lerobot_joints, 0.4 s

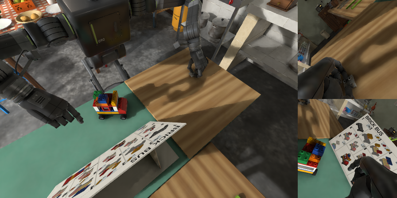R joints 140 81 -115 114 104 -67 0, 437 -326 162, 0 0 -100, 83 56 0, 52, tips 15 1 124, 15 93 125, 7 44 74, -10 41 66, -21 39 60. L joints 102 73 -102 122 58 -57 54, 479 290 12, 0 0 -100, -99 10 0, 9, tips 17 -28 106, 19 -60 106, 6 -44 70, -10 -40 62, -21 -40 56. Torso joints 207. Base. Camera 768 -229 592, -44 32 -84, 59 80 -1
{"right_j1.pos": 140.3, "right_j2.pos": 80.6, "right_j3.pos": -114.6, "right_j4.pos": 114.3, "right_j5.pos": 103.8, "right_j6.pos": -66.6, "right_j7.pos": -0.4, "right_grip.pos": 54, "right_thumb_x.pos": 14.7, "right_thumb_y.pos": 0.9, "right_thumb_z.pos": 124.3, "right_index_x.pos": 14.7, "right_index_y.pos": 92.9, "right_index_z.pos": 125.3, "right_middle_x.pos": 6.5, "right_middle_y.pos": 43.5, "right_middle_z.pos": 73.8, "right_ring_x.pos": -10.1, "right_ring_y.pos": 40.7, "right_ring_z.pos": 65.6, "right_little_x.pos": -21.3, "right_little_y.pos": 38.8, "right_little_z.pos": 59.8, "left_j1.pos": 102.3, "left_j2.pos": 72.6, "left_j3.pos": -102.3, "left_j4.pos": 121.5, "left_j5.pos": 58.1, "left_j6.pos": -57.3, "left_j7.pos": 53.7, "left_grip.pos": 10, "left_thumb_x.pos": 16.9, "left_thumb_y.pos": -27.7, "left_thumb_z.pos": 105.6, "left_index_x.pos": 18.9, "left_index_y.pos": -60.2, "left_index_z.pos": 105.8, "left_middle_x.pos": 6.1, "left_middle_y.pos": -43.6, "left_middle_z.pos": 70.0, "left_ring_x.pos": -9.7, "left_ring_y.pos": -40.0, "left_ring_z.pos": 62.3, "left_little_x.pos": -20.8, "left_little_y.pos": -39.5, "left_little_z.pos": 55.9, "t1.pos": 206.8, "forward.pos": 0.0, "left.pos": 0.0, "turn_left.pos": 0.0}

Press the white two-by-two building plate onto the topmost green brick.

{"right_j1.pos": 140.3, "right_j2.pos": 80.6, "right_j3.pos": -114.6, "right_j4.pos": 114.3, "right_j5.pos": 103.8, "right_j6.pos": -66.6, "right_j7.pos": -0.4, "right_grip.pos": 54, "right_thumb_x.pos": 14.8, "right_thumb_y.pos": 1.2, "right_thumb_z.pos": 124.3, "right_index_x.pos": 15.0, "right_index_y.pos": 93.5, "right_index_z.pos": 125.2, "right_middle_x.pos": 6.5, "right_middle_y.pos": 43.6, "right_middle_z.pos": 73.9, "right_ring_x.pos": -10.1, "right_ring_y.pos": 40.6, "right_ring_z.pos": 65.6, "right_little_x.pos": -21.1, "right_little_y.pos": 38.8, "right_little_z.pos": 60.0, "left_j1.pos": 102.9, "left_j2.pos": 72.6, "left_j3.pos": -101.8, "left_j4.pos": 121.4, "left_j5.pos": 59.1, "left_j6.pos": -58.0, "left_j7.pos": 53.1, "left_grip.pos": 0, "left_thumb_x.pos": 17.8, "left_thumb_y.pos": -34.7, "left_thumb_z.pos": 103.1, "left_index_x.pos": 19.6, "left_index_y.pos": -52.3, "left_index_z.pos": 103.4, "left_middle_x.pos": 6.2, "left_middle_y.pos": -43.7, "left_middle_z.pos": 65.0, "left_ring_x.pos": -9.6, "left_ring_y.pos": -40.4, "left_ring_z.pos": 58.0, "left_little_x.pos": -20.7, "left_little_y.pos": -39.6, "left_little_z.pos": 52.7, "t1.pos": 206.7, "forward.pos": 0.0, "left.pos": 0.0, "turn_left.pos": 0.0}
